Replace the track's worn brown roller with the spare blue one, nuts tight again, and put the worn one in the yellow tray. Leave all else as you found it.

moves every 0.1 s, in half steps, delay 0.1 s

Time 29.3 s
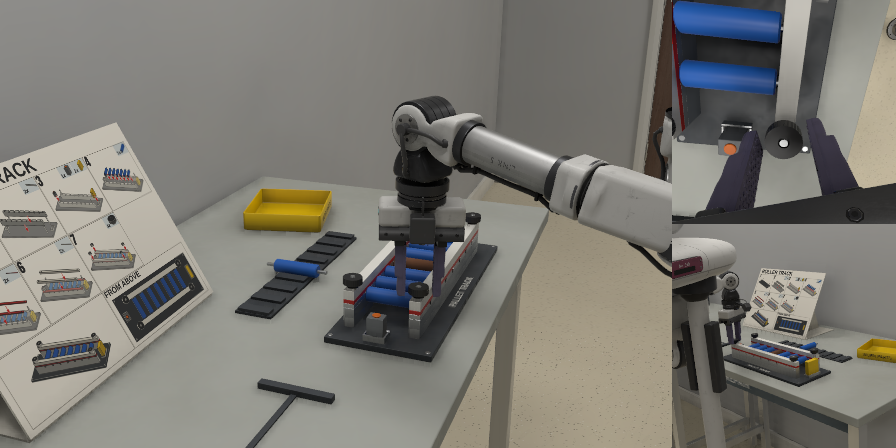C519 R528612503500600500596500471037e596567445

R500500500500626500500e502494501
R498502499500628500500e501484502
R500500500498628499500
R502500501500628500500
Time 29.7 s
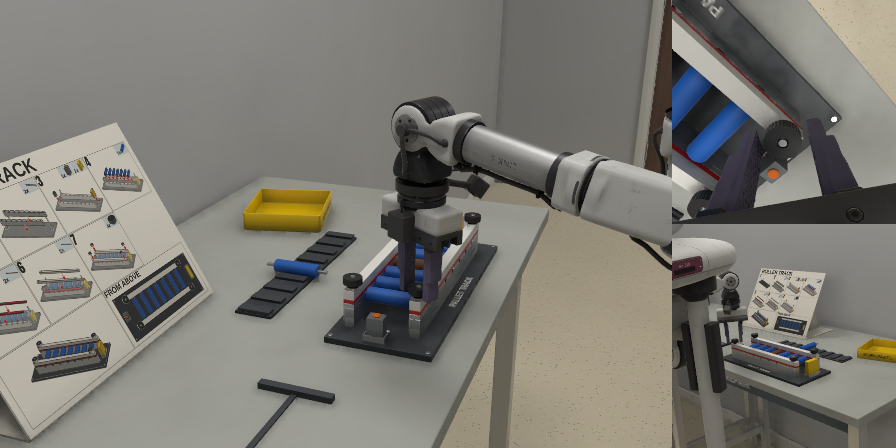C519 R528612503500600500539500408037e596567445

R500500500500620500482
R501500498500580500500
R500498500500536500500
R500500500500510500500
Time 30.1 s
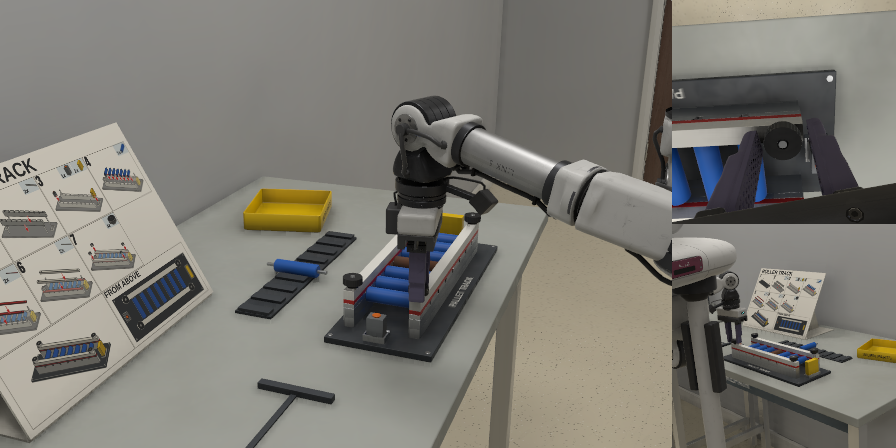C519 R528612503500600500474500404037e595571445

hold
hold
hold
hold
R498500499500450500490e514450502
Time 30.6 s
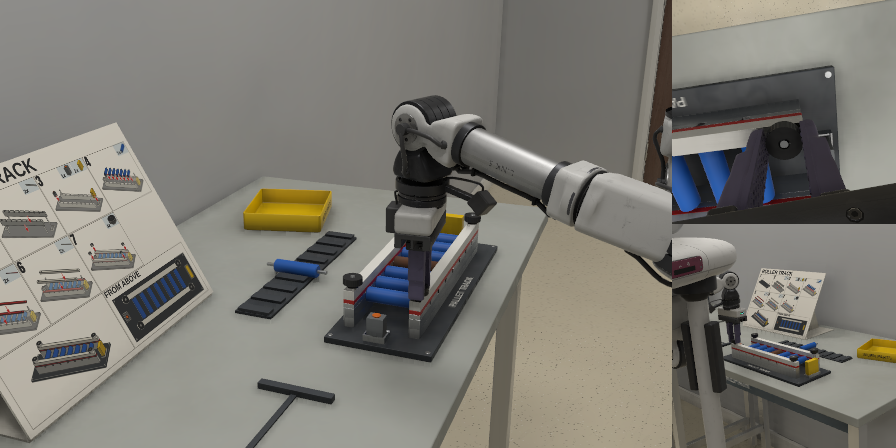C519 R528612503500600501469500405026e595571445

R499500498500400500500
R499500498500372500500
R499500498498372499500
R499500498500370500500
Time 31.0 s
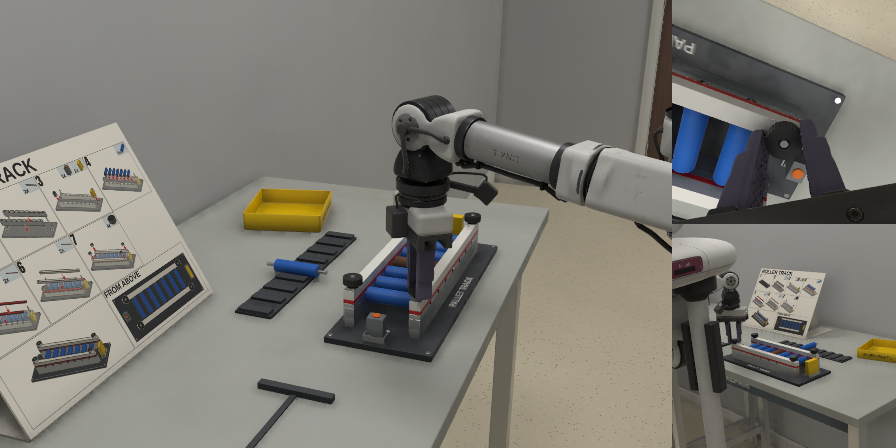C519 R528612503499600500543501410026e598561446

R499500498500370500500e507474504
R499500498498370499500
R499500496500370500500
R499500496500370500500
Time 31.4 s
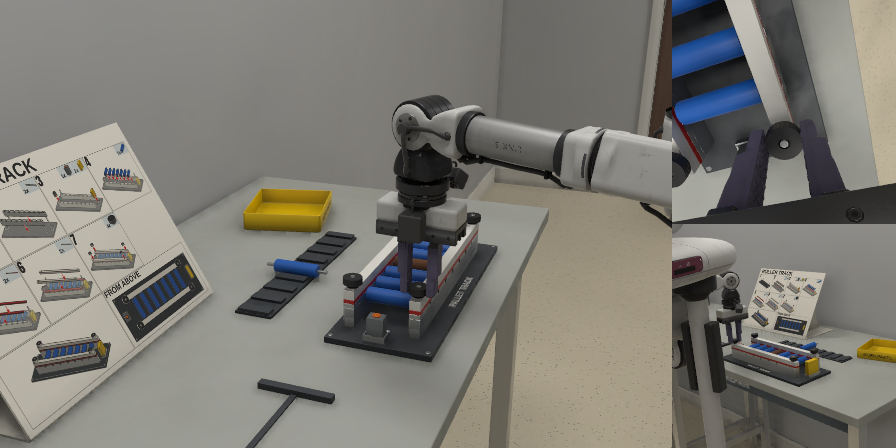C519 R528612503499600500597501476026e599555447

R501500496500370500500e506474508
R501500496498370499500e500500500
R501500496499370498500e499506498
R501500496501370498500e500500500
